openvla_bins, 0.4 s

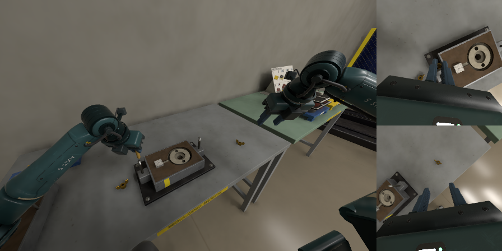R 290 -14 453, 0 51 86, 100 1 0, 48. L -198 91 482, 5 49 87, 99 5 -9, 12. Base. Camera 478, 0 -84 -55

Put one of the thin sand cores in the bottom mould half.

128 128 128 128 128 128 111 203 125 132 128 157 147 18 128 128 128
